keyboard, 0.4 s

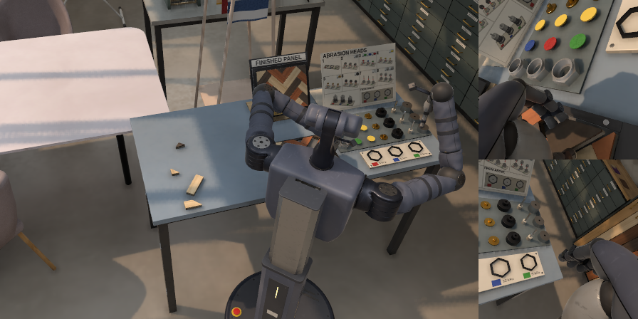R 789 1170 1399, 0 100 0, 47 0 88, 96, tips 15 -12 123, 21 106 124, 4 106 125, -13 107 122, -28 104 102. L 488 1475 1493, 0 100 0, -42 0 -91, 30, tips 15 -23 124, 24 -68 126, 6 -69 125, -10 -43 56, -22 -42 51. Base. Camera 1530, 3 72 69, 100 -5 0

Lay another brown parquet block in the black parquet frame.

L> d8 f6 s2 e2 x15
